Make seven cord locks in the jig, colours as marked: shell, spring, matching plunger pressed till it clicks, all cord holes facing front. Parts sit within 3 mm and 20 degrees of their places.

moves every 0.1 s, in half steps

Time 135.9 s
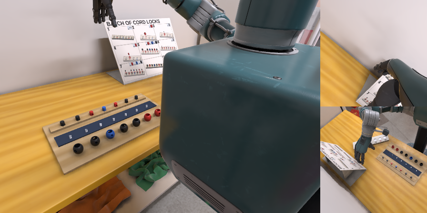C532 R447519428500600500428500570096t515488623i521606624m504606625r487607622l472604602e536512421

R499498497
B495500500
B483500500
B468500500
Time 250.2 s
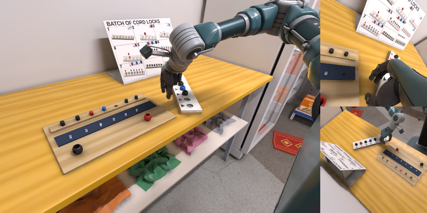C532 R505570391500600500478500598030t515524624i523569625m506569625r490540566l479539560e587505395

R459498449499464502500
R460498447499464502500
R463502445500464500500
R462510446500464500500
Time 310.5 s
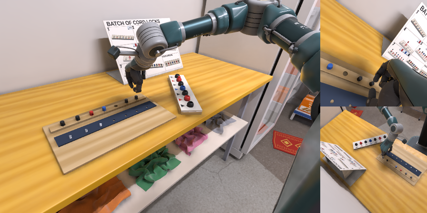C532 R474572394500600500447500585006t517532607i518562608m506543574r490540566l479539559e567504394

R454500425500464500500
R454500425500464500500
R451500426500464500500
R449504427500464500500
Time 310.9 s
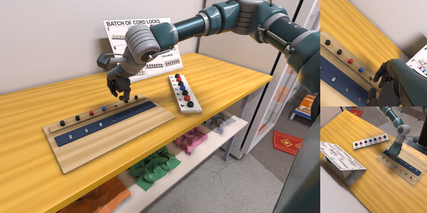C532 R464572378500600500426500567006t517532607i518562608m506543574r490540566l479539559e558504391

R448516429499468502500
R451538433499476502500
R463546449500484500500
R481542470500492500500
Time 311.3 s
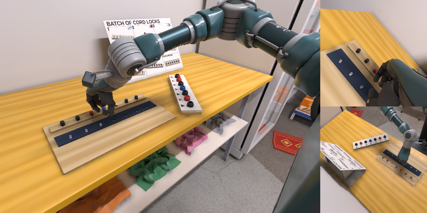C532 R454579364501600500414500552006t517532607i518562608m506543574r490540566l479539559e547508388

R494526489
R500512496
hold
hold
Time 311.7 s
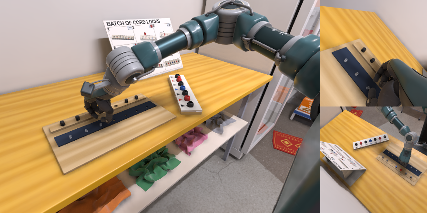C532 R453583363500600500414500551006t517532607i518562608m506543574r490540566l479539559e545511388

R499508497
R500518496
R500520496e497508501
R499514497e495502498
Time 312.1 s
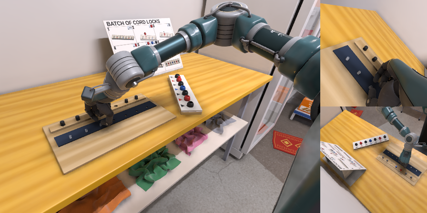C532 R453586363500600500414500551006t517532607i518562608m506543574r490540566l479539559e545512388

R501506498
R501502498
hold
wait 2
R502500496
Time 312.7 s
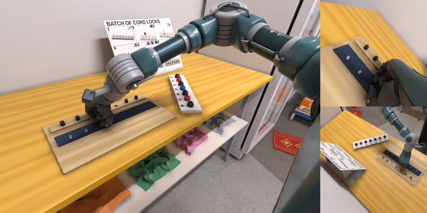C532 R453587363500600500414500551006t517532607i518562608m506543574r490540566l479539559e544512388

hold
hold
hold
Rt500505500i500495500
hold
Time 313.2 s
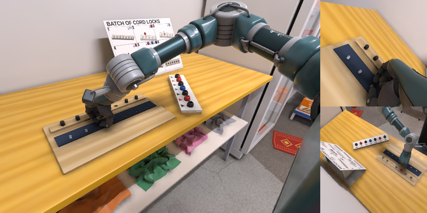C532 R453587363500600500414500551003t517534607i518560608m506543574r490540566l479539559e544512388

Ri501495500
Ri501495500
Ri501495500
Rt500501500i500495500
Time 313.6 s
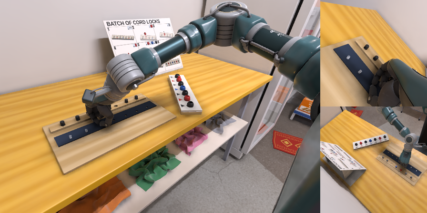C532 R453587363500600500414500551000t517537607i519554608m506543574r490540566l479539559e544512388

Rt500502500i500496500
Rt500500499i500499499
Rm500500498r500500498l500500499
Ri500499498m500500497l500500498
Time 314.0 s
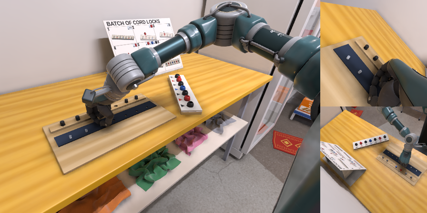C532 R453587363500600500414500551000t517536606i519553608m506544573r490540565l479539559e544512388

Rt500502499i500497499r500500497
Ri500498500m500500498l500500498
hold
Rm500500499
Rm500500499
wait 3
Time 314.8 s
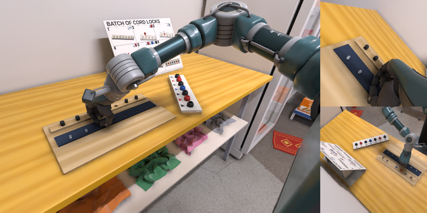C532 R453587363500600500414500551000t517536606i519553608m506544570r491540563l479539557e544512388

R499502497
hold
hold
hold
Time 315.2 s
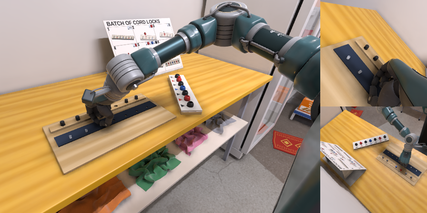C532 R453587363500600500414500551000t517536606i519553608m506544570r491540563l479539557e544512388

R501486498
R502472501
R502476501
hold
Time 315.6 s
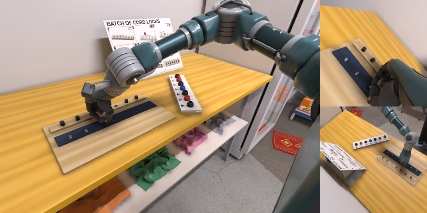C532 R453583363500600500414500551000t517537606i519553608m506544570r491540563l479539557e545510388

R499498497
hold
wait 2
R503484499
R509468504500504500500
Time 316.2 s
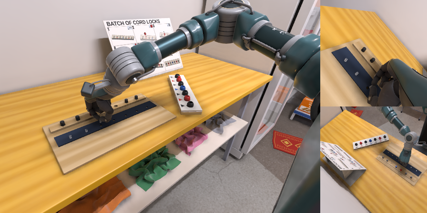C532 R453582363500600500414500551000t517537606i519553608m506544570r491540563l479539557e546509388

R526454520500514500500
R542452538500524500500
R550462550500532500500
R552478556500536500500
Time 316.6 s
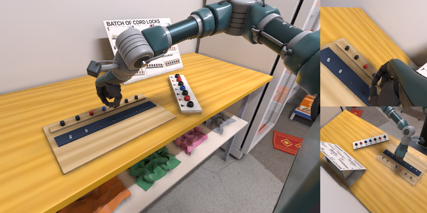C532 R461573371499600500423500564000t517537606i519553608m506544570r491540563l479539557e554504390

R551492553501538498500
R551496553501538498500
R551496553500538500500
R553494554500538500500e536492507
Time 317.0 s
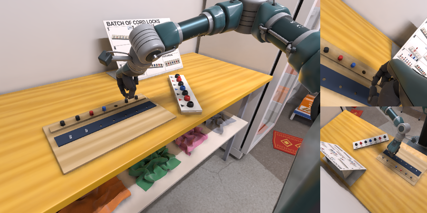C532 R472571384499600500445500583000t517537606i519553608m506544570r491540563l479539557e563504392

R555498554501536498500
R555502554501536498500
R554504552501538498500t501502500i501498499r499501499
R552504551501538498500
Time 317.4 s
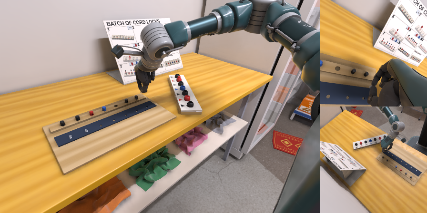C532 R484572396500600499471500596000t517537606i519553608m506544570r490540562l479539557e570503394

R550502550500538500500
R550498550500538500500
R551498553501538498500
R554498556501538498500
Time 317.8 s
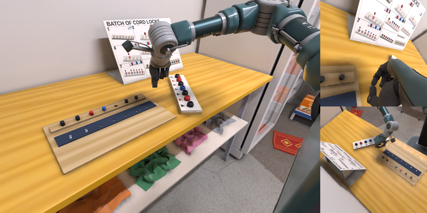C532 R496572408500600499499501600000t518537607i520553608m506544570r490541562l479539557e577505395

R557498555503538499500
R557498553503536499500e528502501
R555498554500536500500e526500500
R554496556500538500500
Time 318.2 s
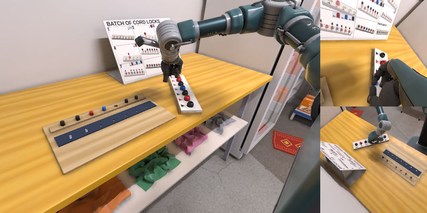C532 R508572421500600500527500596000t518537607i520553608m506544570r490541562l479539557e583505395

R554500556501538498500
R556504553501536498500
R557512553500532500500
R556518553500526500500
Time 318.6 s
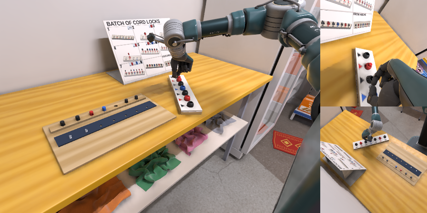C532 R520573433500600499552501586000t518537607i520553608m506544570r490541562l479539557e587508396

R538526538503516499500
R514528517503506499500
R503518503
hold
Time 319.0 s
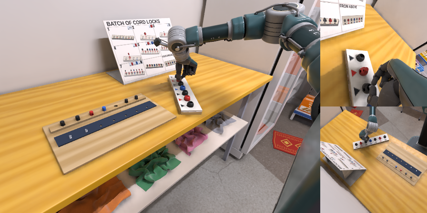C532 R525578439500600500558500581000t518537607i520553608m506544570r490541562l479539557e589511396

hold
hold
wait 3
R499496497
hold
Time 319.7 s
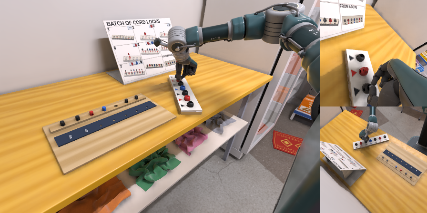C532 R525578439500600500558500582000t518537607i520553608m506544570r490541562l479539557e589511396

hold
hold
R503504497
R506510496
R504512495
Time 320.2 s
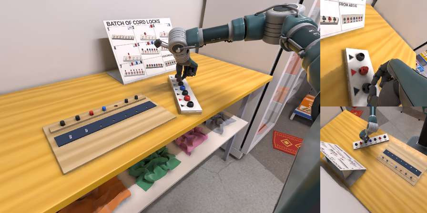C532 R526580439500600500558500582000t518537607i520553608m506544570r490541562l479539557e589511397

R500510496
hold
hold
hold
R501500498
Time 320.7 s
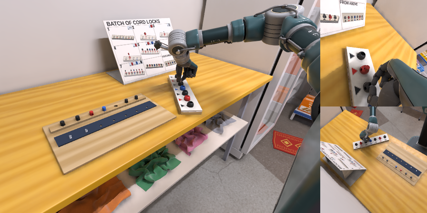C532 R526581439500600500558500582000t518537607i520553608m506544570r490541562l479539557e589512397

hold
hold
R501498498
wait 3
Rt500501499i500499499
Rt500501500i500499500
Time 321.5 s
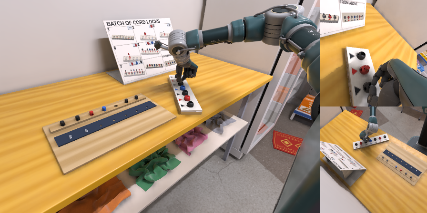C532 R526581439500600500558500582000t518537607i520553608m506544570r490541562l479539557e589512397

Rt500499500i500501500
Rt500498500i500502500
Rt500497500i500503500
Rt500493500i499509500m500500502r500500502l500500501
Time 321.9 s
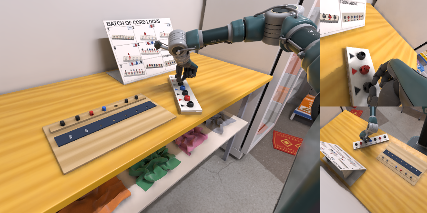C532 R526581439500600500558500582000t518535607i520554608m506544570r490541562l479539557e589512397

Rt500496500m500500503l500500502
Rt500498500m500500503r500499503
Ri499502500m500500502r500500502
Rr500500502l501500501
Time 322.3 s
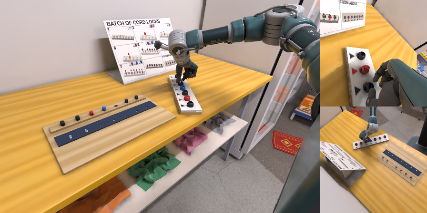C532 R526581439500600500558500582006t518532607i518562608m506543573r490540565l478539559e589512397

R500490496m500500501r500500501
R500476496
R488464484500498500500
R468460462500492500500
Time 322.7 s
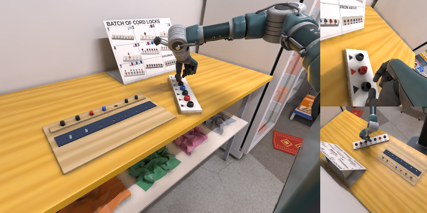C532 R524576437500600500557500582006t518532607i518562608m506543574r490540566l479539559e589510396

R448468444500482500500e476476496
R438480436500472500500
R434492432500466500500
R436498431500462500500
